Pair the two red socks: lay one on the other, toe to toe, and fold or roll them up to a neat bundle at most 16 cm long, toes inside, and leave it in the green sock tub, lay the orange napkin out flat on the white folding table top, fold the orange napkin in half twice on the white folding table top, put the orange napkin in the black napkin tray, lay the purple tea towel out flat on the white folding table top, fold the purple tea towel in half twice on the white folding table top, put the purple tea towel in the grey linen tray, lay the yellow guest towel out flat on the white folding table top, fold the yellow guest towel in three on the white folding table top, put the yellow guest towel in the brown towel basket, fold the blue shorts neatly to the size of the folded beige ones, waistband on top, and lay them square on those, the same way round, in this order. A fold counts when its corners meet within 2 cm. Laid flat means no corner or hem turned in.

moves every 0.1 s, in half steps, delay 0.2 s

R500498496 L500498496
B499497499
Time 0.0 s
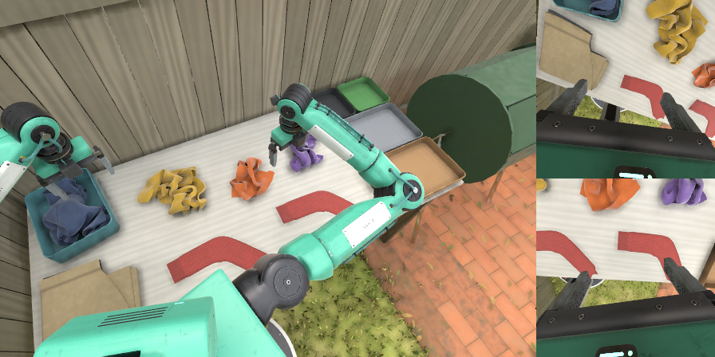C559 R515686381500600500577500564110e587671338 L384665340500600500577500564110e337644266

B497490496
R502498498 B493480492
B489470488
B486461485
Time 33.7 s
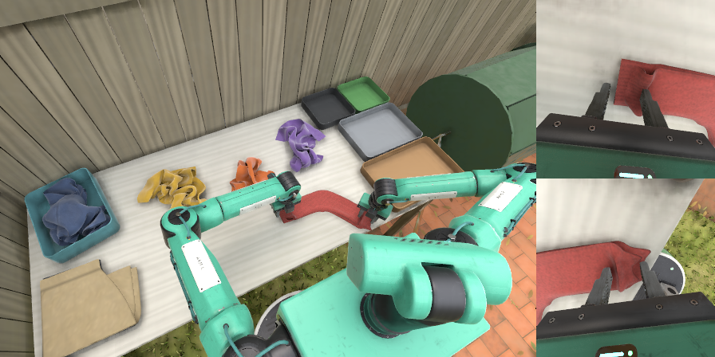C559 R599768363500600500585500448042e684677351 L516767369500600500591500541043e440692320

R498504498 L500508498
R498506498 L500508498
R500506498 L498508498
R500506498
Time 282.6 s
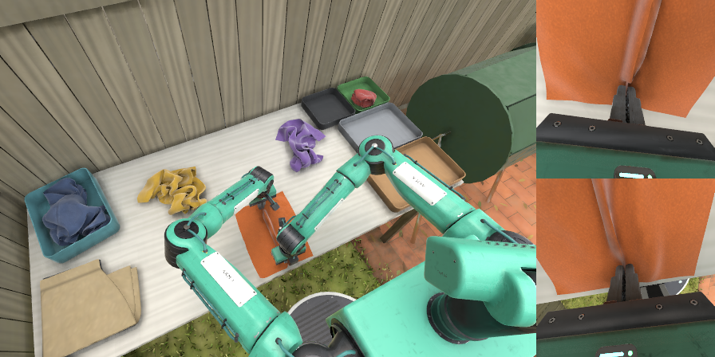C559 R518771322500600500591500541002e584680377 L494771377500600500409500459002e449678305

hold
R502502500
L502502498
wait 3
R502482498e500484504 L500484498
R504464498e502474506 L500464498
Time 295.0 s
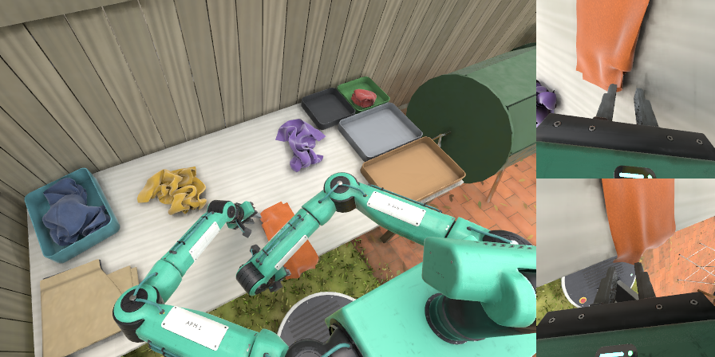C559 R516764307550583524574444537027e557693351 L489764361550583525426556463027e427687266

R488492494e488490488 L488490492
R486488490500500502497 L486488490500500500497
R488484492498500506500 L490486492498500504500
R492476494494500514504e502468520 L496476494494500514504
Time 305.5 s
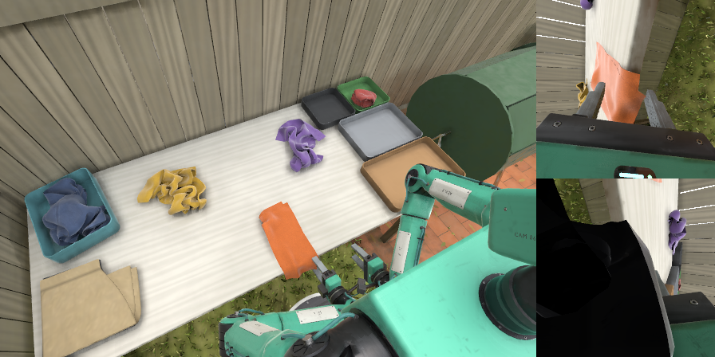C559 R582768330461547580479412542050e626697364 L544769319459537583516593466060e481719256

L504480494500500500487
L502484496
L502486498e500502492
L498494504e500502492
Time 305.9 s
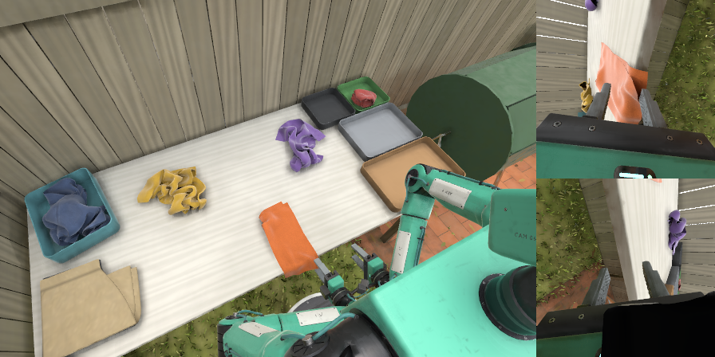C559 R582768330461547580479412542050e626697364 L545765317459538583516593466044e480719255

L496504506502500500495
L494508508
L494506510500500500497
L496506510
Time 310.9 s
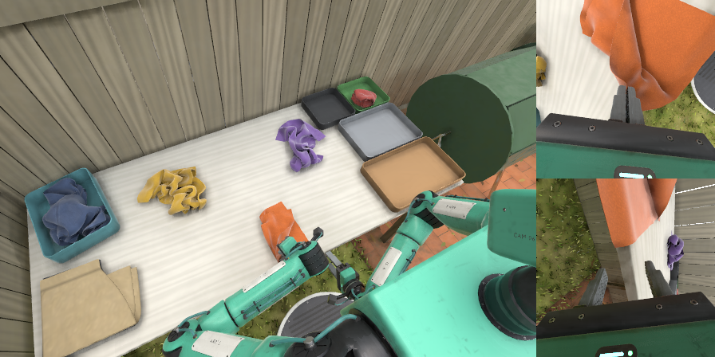C559 R556771323461544581481410539057e632713345 L511744321469589533561545435002e453703249

hold
R500498500
hold
hold
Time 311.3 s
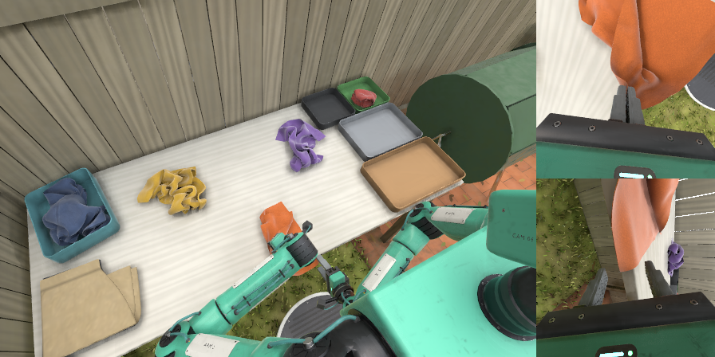C559 R548772321461543581481410539057e631717339 L506743321473593526567537435002e450701248

hold
hold
hold
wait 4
R498498504
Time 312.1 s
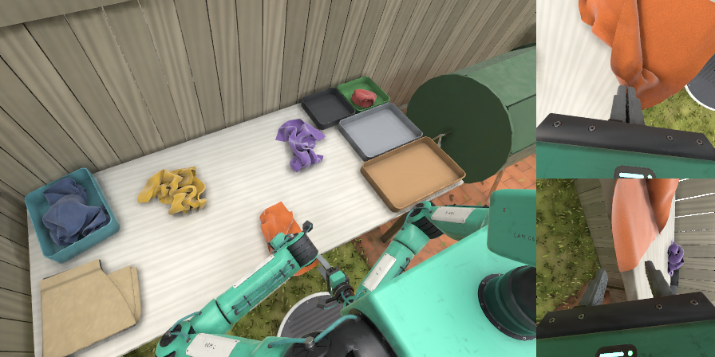C559 R549772321460543581481410539057e631717339 L507743321472593526567538436002e450701248

R494498508
R492496512
R492496512
R492496510
R494496508
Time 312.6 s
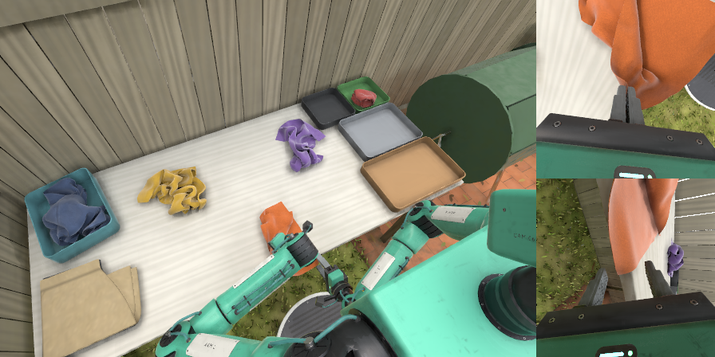C559 R547771323460543581481410539057e630716340 L507743321472593526567538436002e450701248

R496490506
R500484502
R504480496
R506480492500500500494
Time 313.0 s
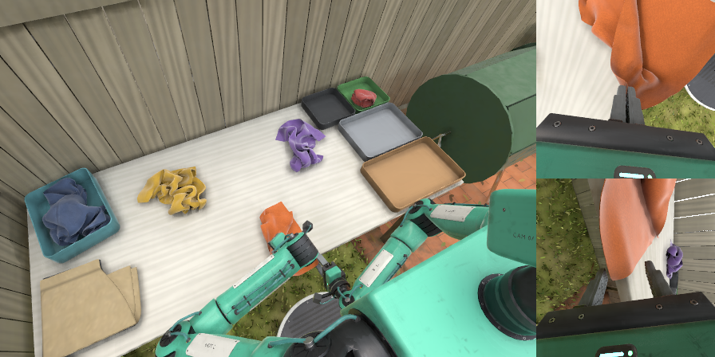C559 R545770325460543581481410539057e630716341 L507743321472593526567538436002e450701248

R506480492
R504484496500500500493
R502484498
R500484502500500500496e508500500
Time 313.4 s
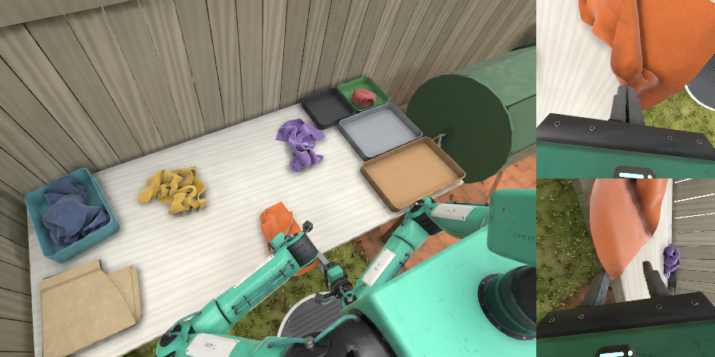C559 R546766324460544581481410539051e631715342 L507743321472593526567538436002e450701248

R498492504
R498500504500500500497
R498504504
R498506506500500500496
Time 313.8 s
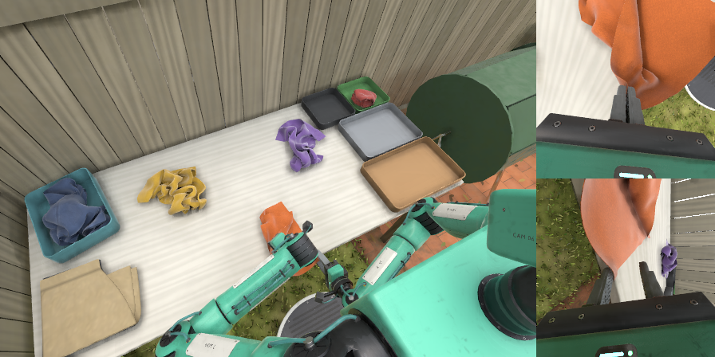C559 R546764324460544581480410540041e632715342 L507743321472593526567538436002e450701248

R500506506
R500504506
hold
hold
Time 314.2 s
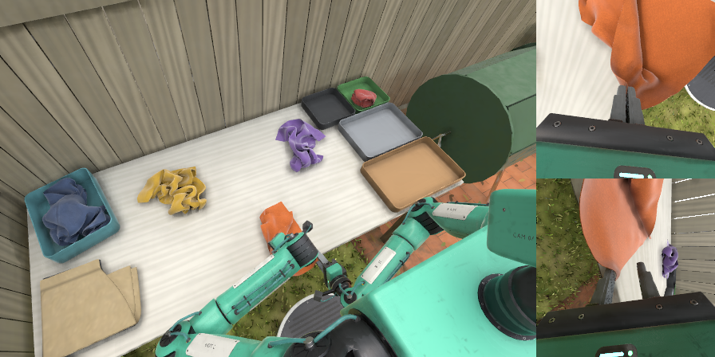C559 R545765325460544581480410540034e631715342 L507743321472593526567538436002e450701248

hold
R502502498500500502495
R502504498500500502489
R502504496
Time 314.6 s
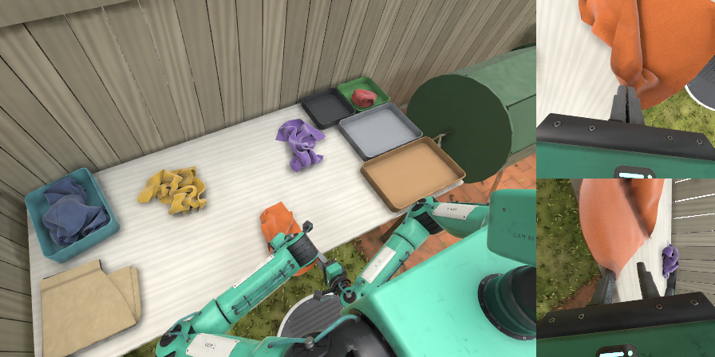C559 R545766326460544581480410540033e632715342 L507743321472593526567538436002e450701248

R502504496500500500495
R502504496
R502504496502500500494
R504504496
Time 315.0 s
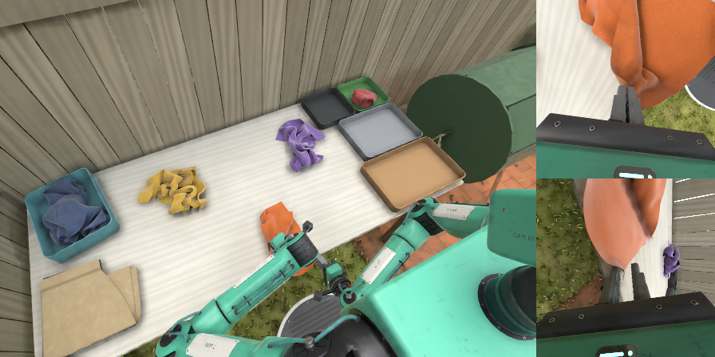C559 R545767326460544581481410540018e632715342 L507743321472593526567538436002e450701248

R504504496500500500496
R504504496
R502504496500500500495
R502504496
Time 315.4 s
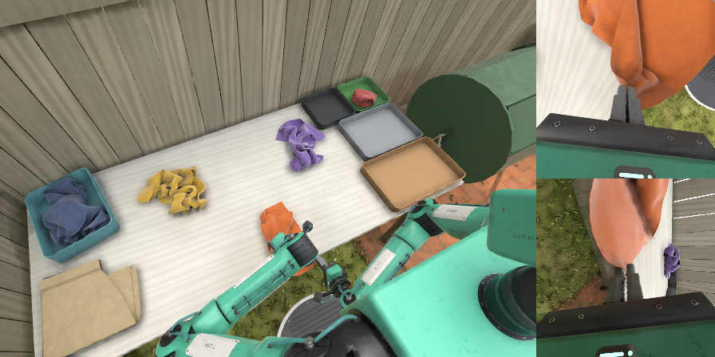C559 R546768325460544581481410539005e632716341 L507743321472593526567538436002e450701248

R502504496
R502500496
R502496498
R502494498
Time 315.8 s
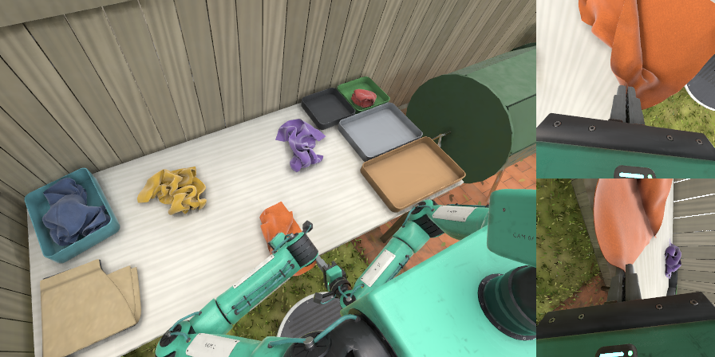C559 R546769324460544581481410539002e632716340 L507743321472593526567538436002e450701248

hold
hold
hold
R498482498488508496500 L494488508498492496500
R492464498478514494500 L486478520496484494500
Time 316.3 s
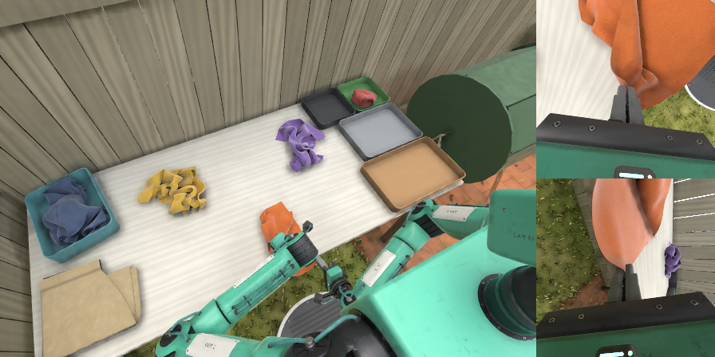C559 R546768324460544581481410539002e632716340 L507743321472593526567538436002e450701248

R490456496474518493500 L481476526494482492500
R490458496474518493500e484502498 L481478524494482492500
R490456494474518491500e480502496 L483478524496480492500
R488456494474518491500e478504492 L483478524496480494500
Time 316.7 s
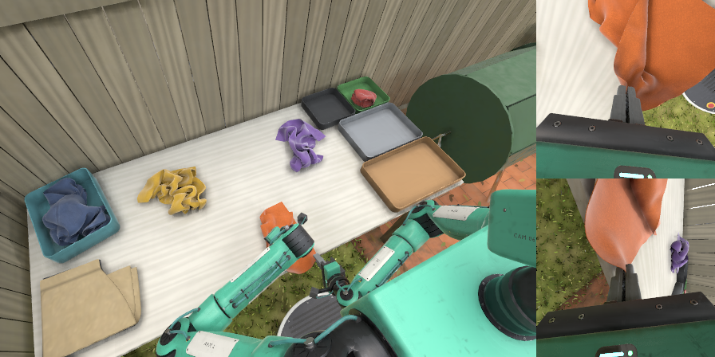C559 R544763324469555577481417552002e631716340 L504740324474594521573533441002e451700250

R488456494474520493500e478506488 L483478524496482494500
R488454494474520493500 L484478522494482492500
R490454494474518491500 L484476522494482492500
R492458496476518493500e485518464 L486478520496482494500e493486524
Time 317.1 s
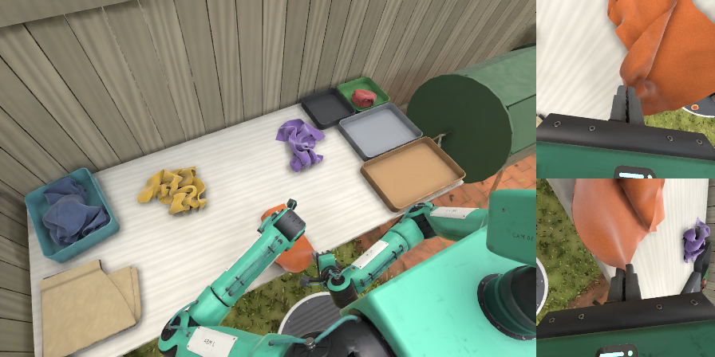C559 R542754323483571568485430569002e627717338 L500736329477596514583527451002e451700254

R496474498486512496500e495516464 L492484512498488496500e492484518
Re498508484
L502498498
hold
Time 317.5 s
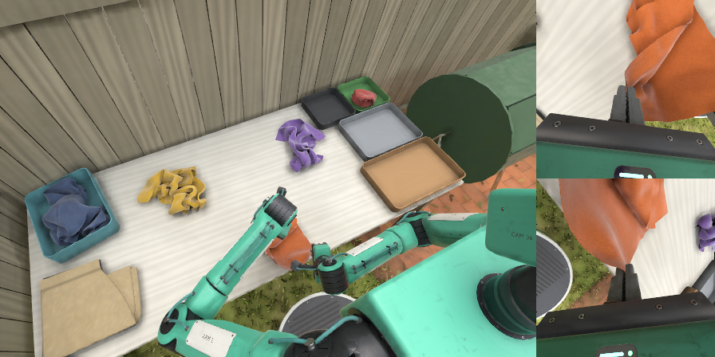C559 R540746322494582557491443582002e624720332 L497732334480598509589521460002e450698258

hold
hold
L502498500
L504498500
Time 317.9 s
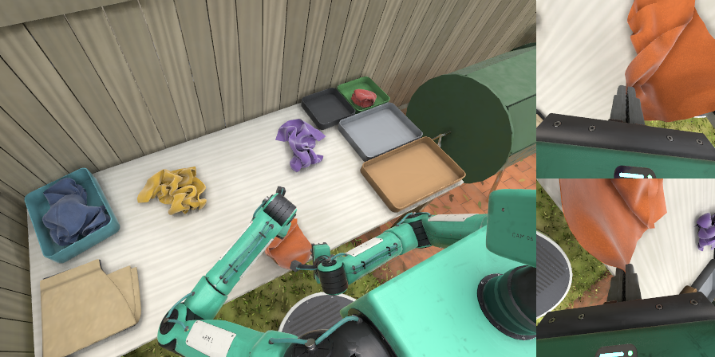C559 R540746322494582557491442581002e624720332 L496732334481598508589521460002e450698258

hold
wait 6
R498496500486508500500e505512470 L496494508498492496500e492486512
R494494502474516499500e508528430 L490488518496484492500e484474522
R492492504470518499500e502536394 L488486522496482492500e479468526
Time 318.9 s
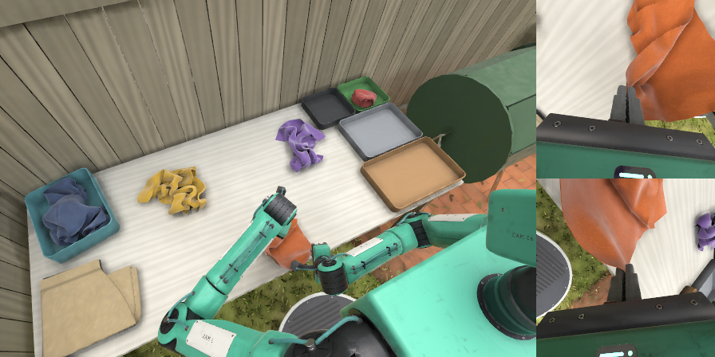C559 R540746322494582557491442581002e624720332 L497732334481598509589521460002e451698259

R494494504474518499500e495534382 L492488518498482492500e482472522
R500496500484512500500e492520418 L496490510e490482514
Re497506468 L500494502500496498500e496494506
hold
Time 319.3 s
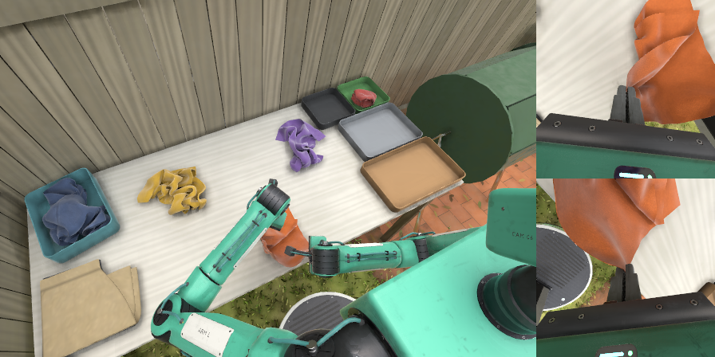C559 R538745323501592540501460592002e624727312 L494730338485599504595515471002e447692263

hold
hold
hold
hold
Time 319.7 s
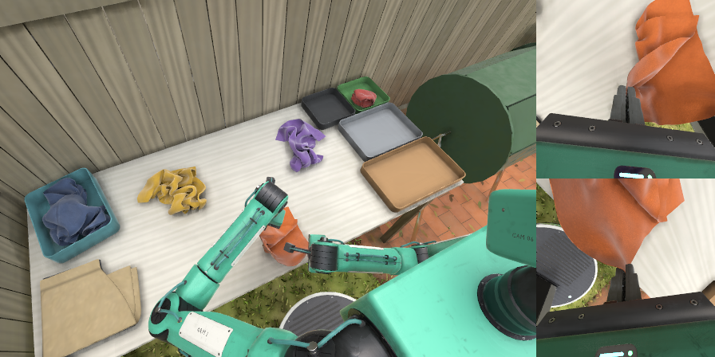C559 R538745323501593538503462593002e623728308 L494729338486599504595514473002e446692264

hold
R502500500
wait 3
R502498500498502502500
R502500500490508508500 L500498502498496498500e496494504
R502502500482514514500 L496498506498492496500e492488508
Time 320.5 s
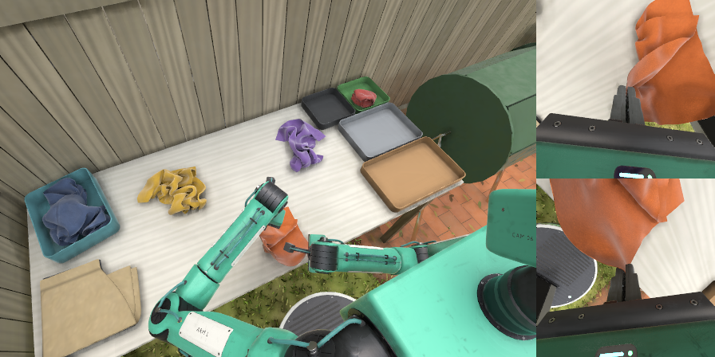C559 R538745323501593538503462592002e623728308 L494729338486599504595514473002e446692264

R502502498478518518500 L494498510500490496500e490484508
R502502500478520520500 L494500510500490496500e492486506
R502502500478520518500 L496498510500490496500e496492506
R502502502480518516500 L496498508498492496500
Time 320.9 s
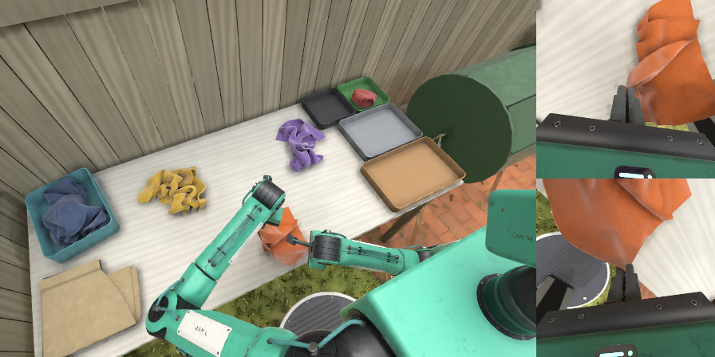C559 R538745323496596527514473595002e625729304 L493730339488599502597512477002e445690265

R502500500488512510500
L502498500500498498500
L504498498
hold
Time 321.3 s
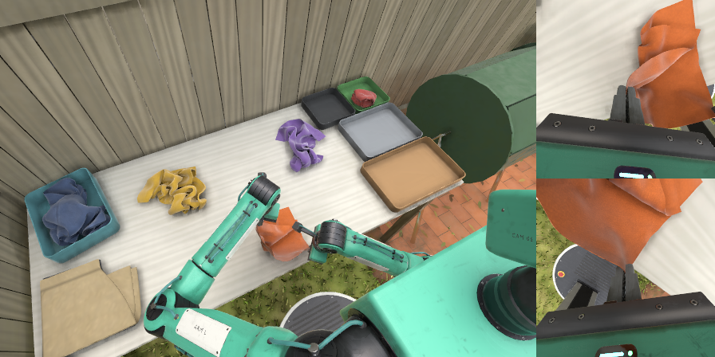C559 R538746324489598515528489595002e627729298 L491730341491600501598509482002e444688265

hold
R502500500500500502500e502498510
Re511494546
R502498500e514488584
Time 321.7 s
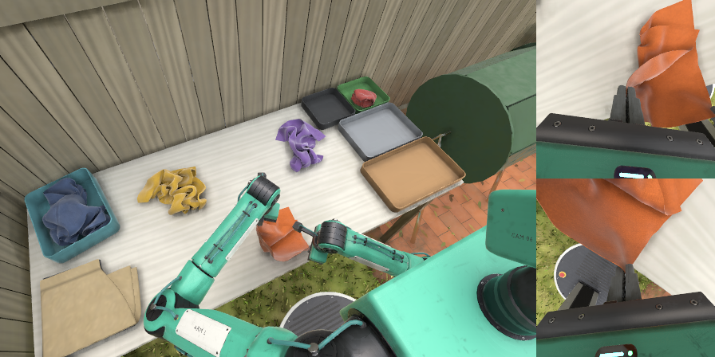C559 R538746324488598515529489595002e627729298 L491730341491600501598509483002e444689265

R502498500e514482600
Re510474602
Re506468602
Re502464600
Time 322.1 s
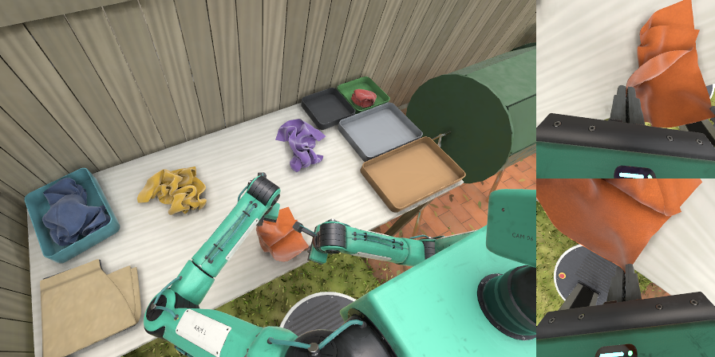C559 R537746324488598515529489595002e630727313 L492730341491600501598509483002e444688265

R504498500498500500500e498460598
Re494454594
R502498498e490448590
Re484442588
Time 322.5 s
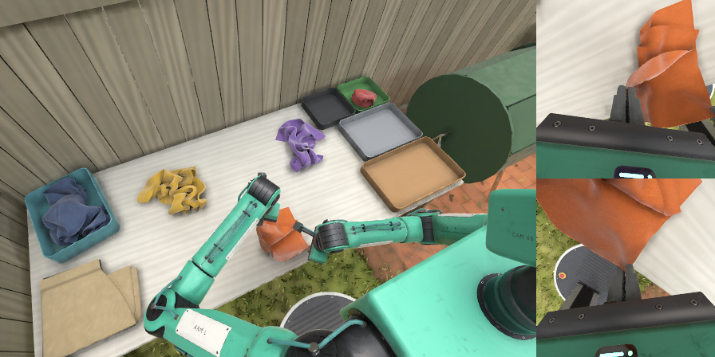C559 R538746324488598515529489595002e631720334 L492730341491600501598509483002e444688265

Re480440584
Re476436582
Re472430575
Re468426571
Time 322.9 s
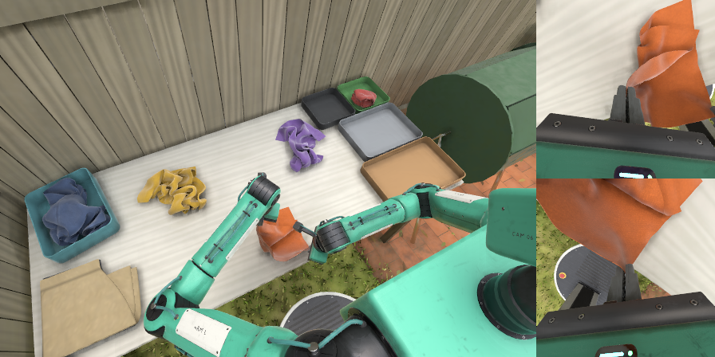C559 R538746324488598515529489595002e628708352 L492730341491600501598509483002e444688265

Re465422565
Re461418559
Re457416553
Re453412549
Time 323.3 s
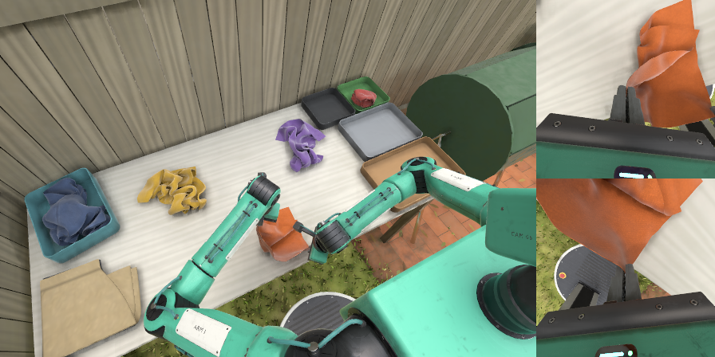C559 R538746324488598515529489595002e621693367 L492730341491600501598509483002e444689265

Re449410541
Re451416531
hold
Re490482506
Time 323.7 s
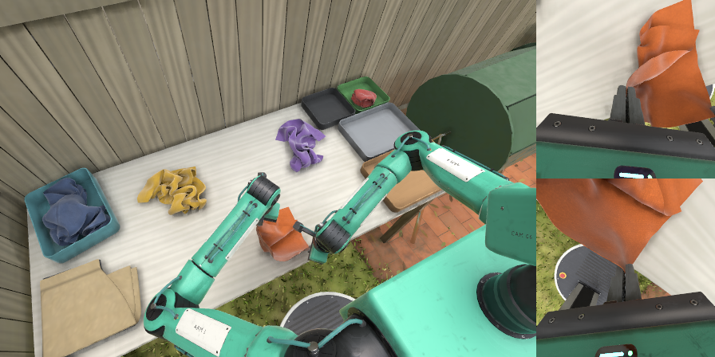C559 R537746324488598515529489595002e611675377 L492730341491600501598509483002e444688265

hold
hold
hold
hold
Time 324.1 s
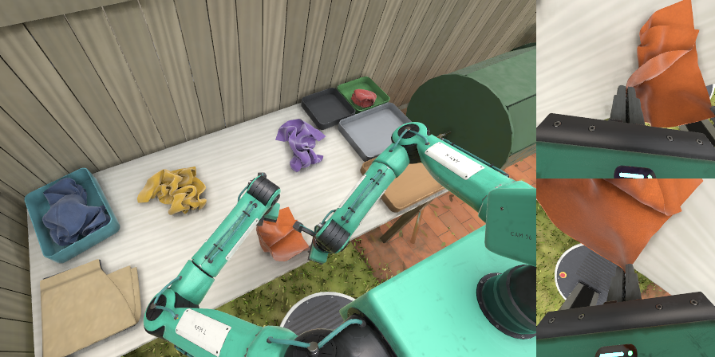C559 R538746324488598514529490595002e607668379 L492730341491600501598509483002e444689265

R488470488498512498500 L494480510500490500500
R474440477494524498500 L486460520500480498500e492476522
R469428475494530498500 L482450522500476496500e483460528
R467428475492530498500 L481452524500476496500e479454526
R469430473492530496500 L483452524500478496500e481454528
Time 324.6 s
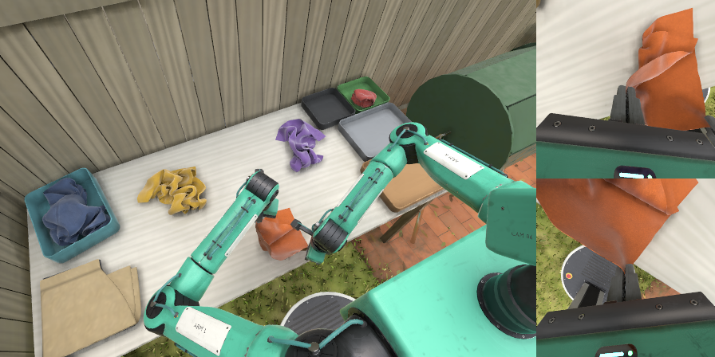C559 R535740322490599513537491593002e604668379 L490726344492600501599508490002e444687267

R469428471494530496500 L485450526500478496500e481452528
R471428469494530498500 L483450524500476496500e483452526
R471430467494528498500 L484452522500476498500e484452522
R471442469494526498500 L486458520500480498500e486454518
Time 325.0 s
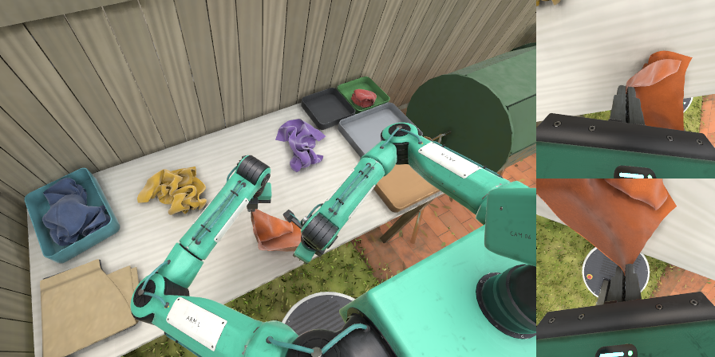C559 R527725316495599510556495582002e595665376 L486716349495600499600505507002e439676272

R471454473496522500500 L488468516500484498500e492468514
R470460477496520500500 L490470514502484498500
R472460477496520500500 L492470514502484498500
R472460477496522500500e466486485 L492470514500486498500e498476512
